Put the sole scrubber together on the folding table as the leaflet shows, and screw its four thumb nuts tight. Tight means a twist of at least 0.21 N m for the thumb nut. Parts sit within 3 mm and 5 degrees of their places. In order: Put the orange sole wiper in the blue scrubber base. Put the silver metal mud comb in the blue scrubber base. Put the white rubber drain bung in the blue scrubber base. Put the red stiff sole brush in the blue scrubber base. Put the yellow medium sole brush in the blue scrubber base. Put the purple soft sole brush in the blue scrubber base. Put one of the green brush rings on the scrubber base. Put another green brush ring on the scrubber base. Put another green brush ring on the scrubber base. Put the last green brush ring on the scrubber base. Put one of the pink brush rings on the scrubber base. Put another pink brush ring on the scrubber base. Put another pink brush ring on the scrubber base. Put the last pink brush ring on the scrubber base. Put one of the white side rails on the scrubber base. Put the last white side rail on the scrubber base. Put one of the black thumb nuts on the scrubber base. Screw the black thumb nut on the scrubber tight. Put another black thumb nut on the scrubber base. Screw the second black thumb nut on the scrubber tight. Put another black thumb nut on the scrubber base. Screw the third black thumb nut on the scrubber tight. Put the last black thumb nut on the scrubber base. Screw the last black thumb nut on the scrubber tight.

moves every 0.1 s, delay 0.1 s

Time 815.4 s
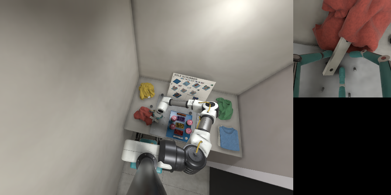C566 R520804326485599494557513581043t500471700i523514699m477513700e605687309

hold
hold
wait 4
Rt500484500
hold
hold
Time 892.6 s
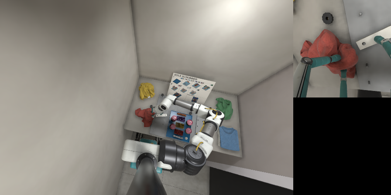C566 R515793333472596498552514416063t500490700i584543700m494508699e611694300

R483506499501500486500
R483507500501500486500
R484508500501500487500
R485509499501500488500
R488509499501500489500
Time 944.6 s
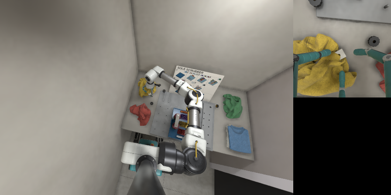C566 R509763379500600500435499424063t500462699i533519700m467519700e577675325

hold
hold
hold
Rt500509500i492495500m508496500
hold
Rt500507500i492495500
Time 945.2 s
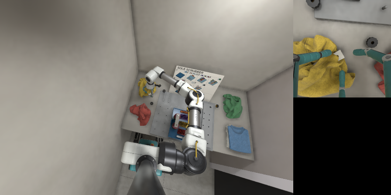C566 R509763378500600499435499424050t500469700i528516700m473516700e578675325

Ri494497500
hold
hold
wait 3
R500501498
R501503496
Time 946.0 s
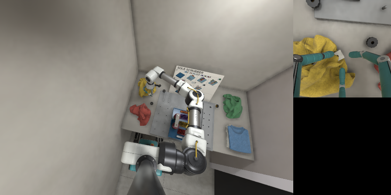C566 R509763378500600499435499424043t500471700i522513700m475515700e578675325

R502506494
R502508492500501499500
R502510491
R502511491
R502513493500501500500
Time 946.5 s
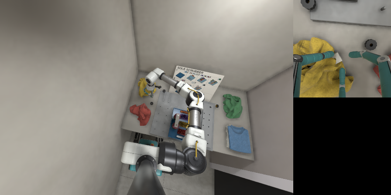C566 R510767376500600499435500424043t500471700i522513700m475515700e579677324

R502514495
R501513498
R499512501
R498509504
R497506505
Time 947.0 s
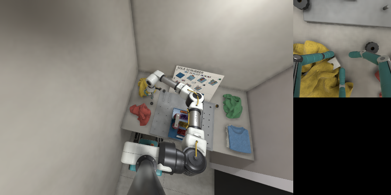C566 R511772375500600499434499425043t500471700i522513700m475515700e579680323

R497503505
R497502504
hold
hold
hold
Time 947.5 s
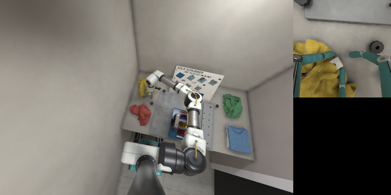C566 R510774377500600499434499425043t500471700i522513700m475515700e577680324

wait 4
R499500499
hold
hold
Rt500502500m502499500
Rt500506501m506496501
Rt500506501m506496501
Rt500507501m507496501
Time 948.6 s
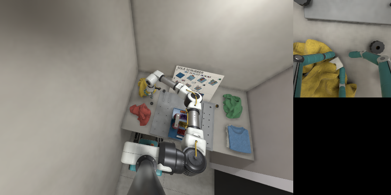C566 R510774377500600499434499425036t500476700i522513700m480512700e577681324

Rt500508500m508495500
Rt500509499m509494499
Rt500510499m509493498
Rt500512498
Rt500513497
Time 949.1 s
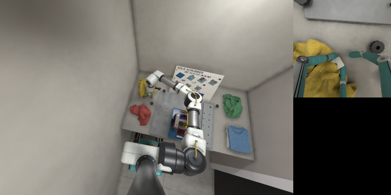C566 R510774377500600499434499425031t500482701i522513700m483514702e577681324

Rt500515495
Rt500515495
hold
hold
hold
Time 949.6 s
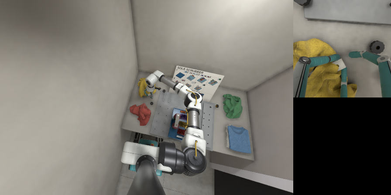C566 R510774377500600499434499425030t500488700i522513700m481517703e577681324

hold
hold
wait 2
R499498498
R500496497
R500494495
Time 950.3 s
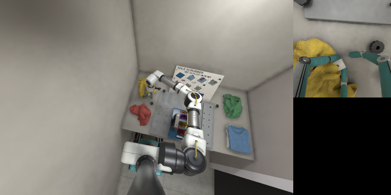C566 R510774377500600499434499425030t500488700i522513700m480517703e577681324

R501493493
R501492491
R502492489
R502492487
R503493485
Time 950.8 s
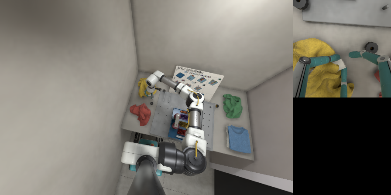C566 R511771373500600499434500425030t500488700i522513700m480517703e580679323

R502495486
R501497487
R501498492
R500499495
hold
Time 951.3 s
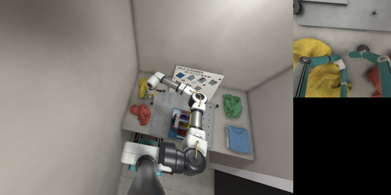C566 R512770369500600499434500425030t500488700i522513700m480517703e584679322

hold
hold
R498499502
R497499505
R496500510
R496501514
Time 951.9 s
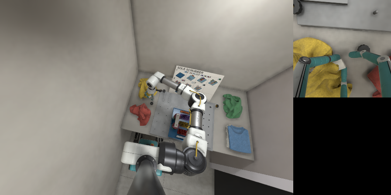C566 R512770371500600499434499425030t500488699i522513700m480517703e582679322

R495502516
R495503517
R494505515
R495506514
R496506511
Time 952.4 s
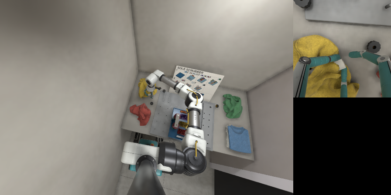C566 R510772377500600499434499425030t500488699i522513700m480518703e577680324

R497505509
R498503505
hold
hold
hold
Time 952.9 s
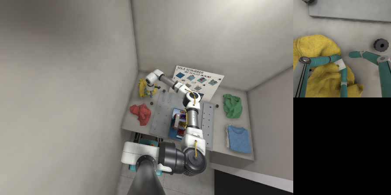C566 R509774380500600499434499425030t500488699i522513700m480518703e575680324

hold
R499499500t500493499i509505500m491505500
Rt500495498
Rm490506500
Rt500492500m492504499
R499499499t500489502m495499498
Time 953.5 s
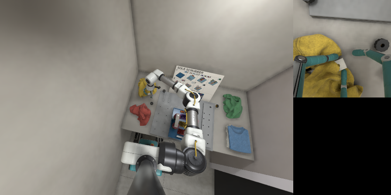C566 R509774380500600499434499425048t500482698i530518700m470523703e574681324

Rt500488502m497497498
Rt500489501m499496498
Rt500490500
Rt500492500
hold
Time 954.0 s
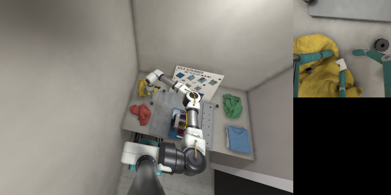C566 R509774380500600499434499425060t500463699i531518700m468519700e575681324

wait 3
R499495499
R499491498
R499486498
R499483498501500500500
R499483500504502501500
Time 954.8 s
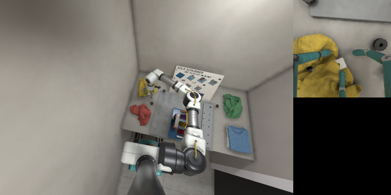C566 R509772380500600499434499425061t500462700i531518700m468519700e575680324

R497485503508503502500
R497488505511504503500
R495490506513504503500
R495492507513504504500
R494494507513504504500
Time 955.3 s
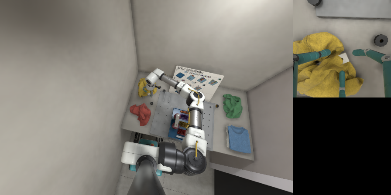C566 R508766382497599512431507428061t500462700i531518700m468519700e581677323

R494494507513504504500
R494494507513504503500
R495495507512503503500
R496496506511503503500
R496501505509502502500
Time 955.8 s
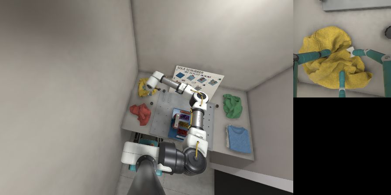C566 R506764387493595529427515434061t500462700i531518700m467519700e586676322

R496504504506502502500
R496506504
R497505503
hold
R499501500
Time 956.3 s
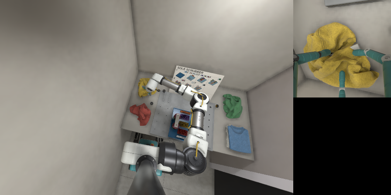C566 R505766389492593536425518436061t500462700i531518700m467519700e586678321

hold
hold
R499501499
R499503500
R500505500
R500505499
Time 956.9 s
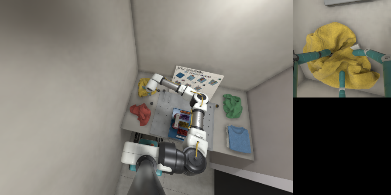C566 R505767389492593536425518436061t500462700i531518700m467519700e585679321

R499505499
R499505499
R498505499
R499504499
Ri501500500
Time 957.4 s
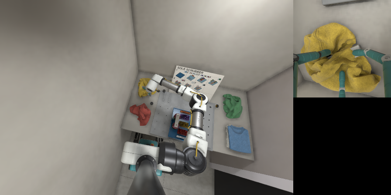C566 R505769389492593536425518436061t500462700i530518700m467519700e585680321

Ri501501500
Ri502501500
hold
Ri501500500
Ri499500500
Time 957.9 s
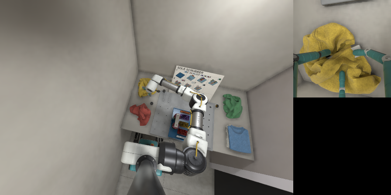C566 R505770389492593536425518436062t500462700i532518699m467519700e585680321

hold
hold
hold
R499501499
R499503499
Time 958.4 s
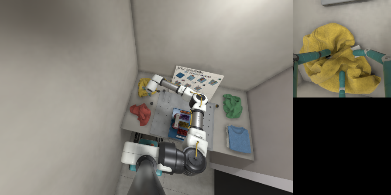C566 R505770389492593536425518436061t500462700i531518699m467519700e585680321

R499504499
hold
Ri501500501
R499501500i503500501
Ri504500501
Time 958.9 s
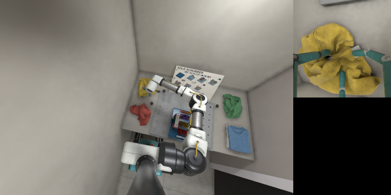C566 R505771389492593536425518436060t500462700i529517699m467519700e585681321

Ri506501501
Ri507502501
Ri508503502
R500501499i508504502
Ri507505502
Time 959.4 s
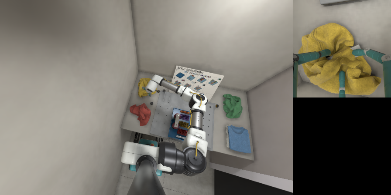C566 R505771390492593536425518436061t500462700i531517699m467519700e585681321

hold
Ri506506501
Ri505506501
hold
Ri504505500
Ri504504500
